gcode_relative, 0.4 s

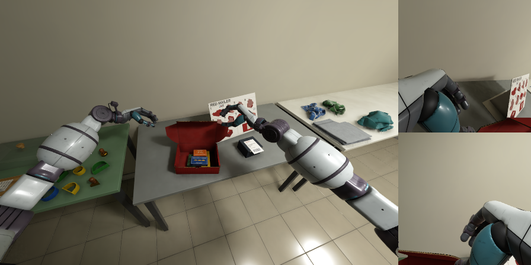R 732 -134 1096, 30 77 -56, 88 1 48, 37, tips 21 29 153, 29 87 154, 6 87 154. L 779 270 1039, -4 -82 -57, -100 -1 9, 35, tips 22 -30 153, 30 -86 155, 6 -86 154. Base. Head 0 42. Camera 156 0 1517, 74 0 -67, 0 -100 0

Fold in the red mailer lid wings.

T1 G91 G1 X11.9 Y-26.2 Z-4.6 A-0.2 B14.4 C-0.1 S37.3
T2 G91 G1 X0.0 Y0.0 Z0.0 A0.0 B0.0 C0.0 S35.4
